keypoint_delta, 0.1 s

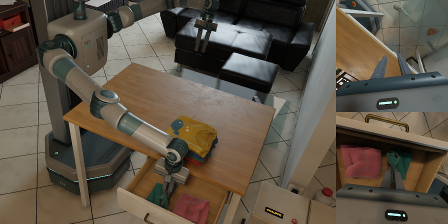R 73 1034 774, -6 100 3, -91 -6 41, 10. L 249 805 1637, -15 94 -31, 90 26 36, 39. Base. Camera 1728, 5 62 78, 100 -7 0

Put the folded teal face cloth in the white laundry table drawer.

R494518505495499502503499498 L500500500 B500500500
